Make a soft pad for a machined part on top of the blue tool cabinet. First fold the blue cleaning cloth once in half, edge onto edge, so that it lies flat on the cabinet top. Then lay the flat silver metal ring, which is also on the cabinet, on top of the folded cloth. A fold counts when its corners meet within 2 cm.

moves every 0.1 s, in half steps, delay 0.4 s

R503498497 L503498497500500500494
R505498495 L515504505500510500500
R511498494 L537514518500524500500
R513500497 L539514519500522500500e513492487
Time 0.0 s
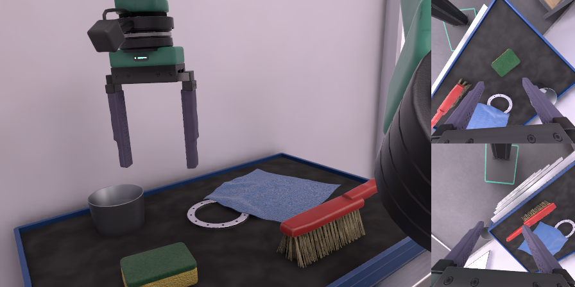C516 R580515357500600500402500521080e636469310 L479538358500600500402500521080e548471330

L521506507500510500500e491472474
Le475462466
Le467462464
Le465464466
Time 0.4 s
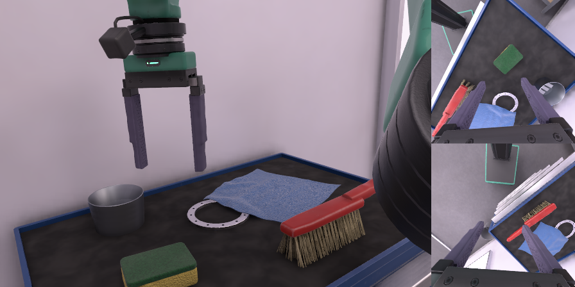C516 R581515357500600500402500521080e637469309 L484540361500600500405500531074e551472329

R510498494 L517506508500512500489e475474472
R528498492 L557522531500536500500e501492486
R545498491 L586534548500552500478e519504496
R556500488 L595538552500558500500
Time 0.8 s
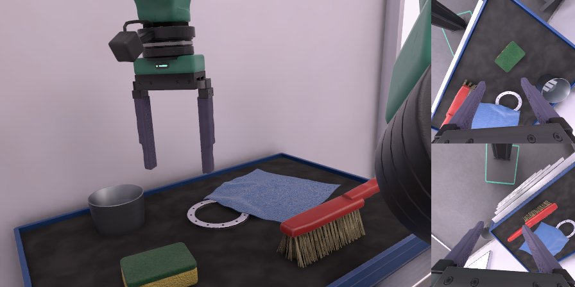C516 R582515357500600500402500521080e637469309 L485541361500600500406500534074e547464322

R559500484 L593538551500560498490
R555498483 L588538548502558498500
R549498484 L586540548502558498489
R544498485 L587540550500560498500
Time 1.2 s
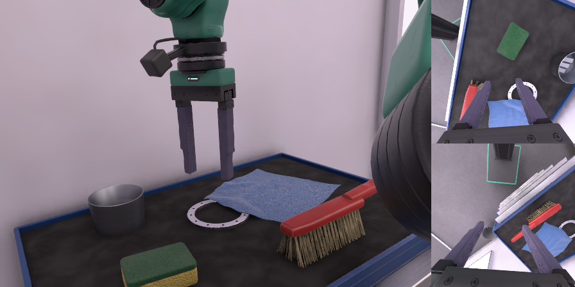C516 R588515356500600500402500521080e642469308 L498547369500600499419500559052e546462318

R537498490e524500485 L587544550500558498491e504522529
R526498493 L582552547500552498500e501526533
R513498495 L562558534500540498500
L529562517502522498500
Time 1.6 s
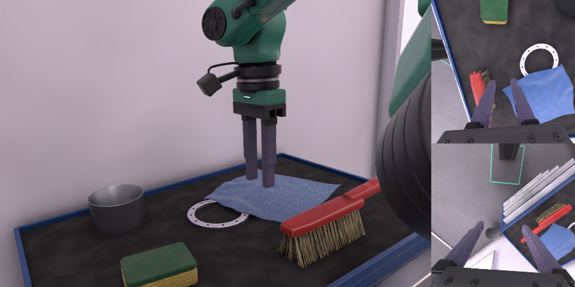C516 R600515353500600500402500521080e653470304 L517555381500600499454501589031e550465321

L505552503
L499526496
R499498496 L499504496
L501496496500500500500
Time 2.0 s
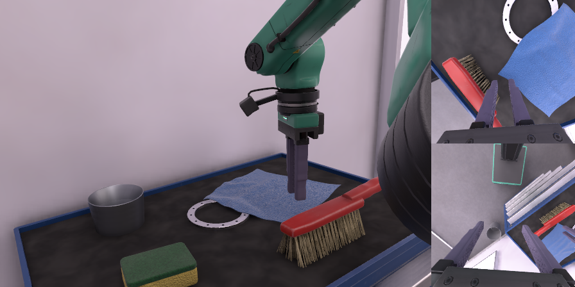C516 R605515352500600500402500521080e657470301 L533568390500600498487502599022e551470328

L500498498
R502500498
hold
hold
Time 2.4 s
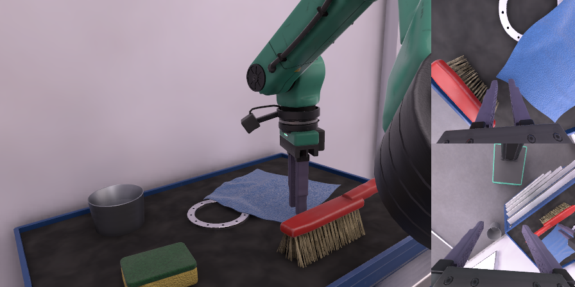C516 R605515352500600500402500521080e657470301 L533573390500600499488501599022e550473330

R499498496 L499496496
R499498494
hold
hold
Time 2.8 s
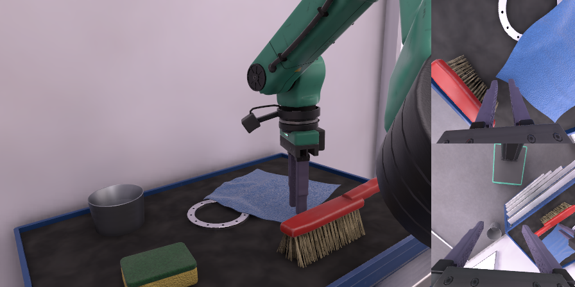C516 R605515352500600500402500521080e657470301 L533573391500600499488501599022e550473330

hold
L495520497
L489538495500502500500e498520518
L491536496e502520517
L497524497e504514511
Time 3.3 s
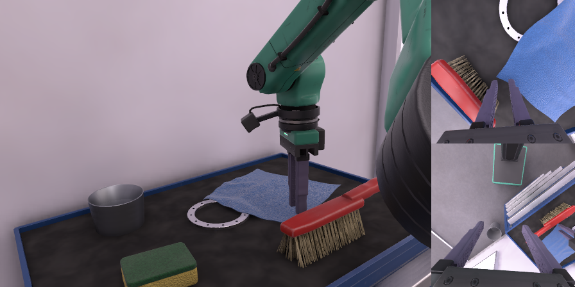C516 R605515352500600500402500521080e657470301 L533573390500600499488501599022e550473330

L500510498
hold
hold
hold
